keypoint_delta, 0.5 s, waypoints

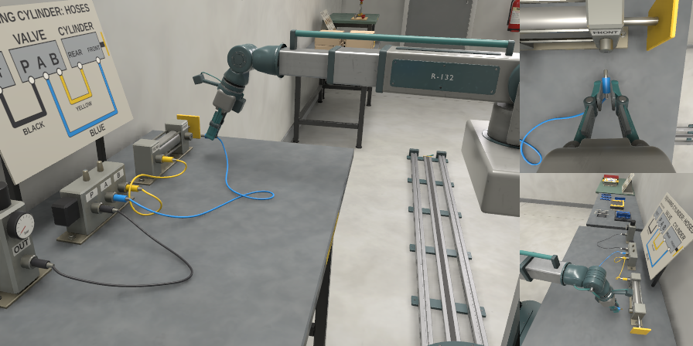R -130 418 1258, -40 91 10, 24 0 97, 12. Camera 490, 0 39 92, 100 0 0

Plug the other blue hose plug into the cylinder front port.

R490505502503501514498501491
